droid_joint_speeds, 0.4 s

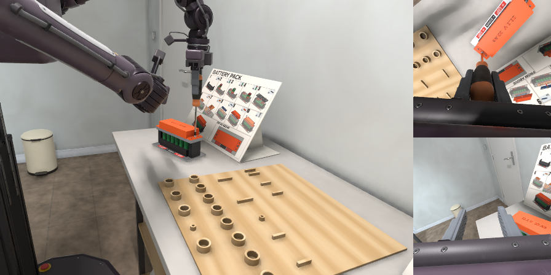R joints 57 78 -94 120 -5 44 65, 361 -81 252, 0 100 -9, 97 -2 -26, 52. L joints 109 -3 -113 70 -73 25 138, 523 -50 238, 1 0 -100, 42 91 1, 29. Torso joints 841. Base. Camera 326 -893 389, 26 91 -34, 97 -26 5

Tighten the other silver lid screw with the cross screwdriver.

[0.00, 0.00, 0.00, -0.01, 0.00, 0.00, 0.00, 0.53, 0.10, -0.04, -0.17, 0.05, 0.19, 0.14, -0.76, 1.00, 0.000, 0.000, 0.000, 0.000]
